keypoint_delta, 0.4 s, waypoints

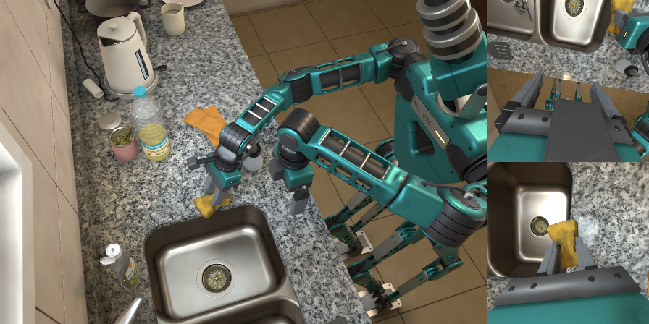R -88 959 563, -30 93 -19, -51 1 86, 31. L 94 793 479, 0 100 0, -29 0 96, 94. Camera 1929, -1 82 57, 100 1 0

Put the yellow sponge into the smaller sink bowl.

R510550432498500502499500492 L500500500
